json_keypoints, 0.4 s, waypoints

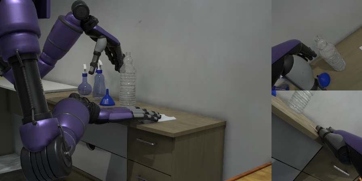R 644 -215 649, 46 -6 -89, 88 -12 46, 53, tips 98 182 130, 48 253 164, 7 270 177, -31 254 169, -70 215 149. L 758 84 952, 0 0 -100, -100 0 0, 168, tips 26 18 216, 37 -182 218, 7 -183 219, -22 -184 213, -49 -181 180. Camera -409 -1448 1123, 66 74 -14, 75 -66 2
{"right": {"points": [589.6, -207.9, 754.9, 612.3, -210.8, 631.6, 676.6, -219.9, 665.4], "thumb": [98.4, 181.9, 129.7], "index": [48.1, 252.8, 164.3], "middle": [7.3, 269.8, 176.9], "ring": [-30.7, 254.4, 169.4], "little": [-69.6, 214.7, 148.6]}, "left": {"points": [758.5, 83.8, 1071.9, 664.2, 83.8, 952.2, 852.2, 83.9, 951.7], "thumb": [26.3, 18.5, 216.2], "index": [36.9, -182.3, 218.3], "middle": [7.0, -182.9, 219.3], "ring": [-21.9, -183.9, 212.8], "little": [-49.1, -180.7, 180.0]}}

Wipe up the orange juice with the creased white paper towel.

{"right": {"points": [590.8, -176.1, 753.4, 612.2, -179.1, 630.1, 675.5, -187.3, 661.9], "thumb": [97.7, 181.1, 130.7], "index": [46.4, 251.3, 169.6], "middle": [8.0, 266.6, 179.9], "ring": [-30.7, 252.4, 171.4], "little": [-69.4, 215.4, 149.2]}, "left": {"points": [758.6, 83.8, 1071.8, 664.5, 83.7, 952.0, 852.5, 83.7, 951.7]}}
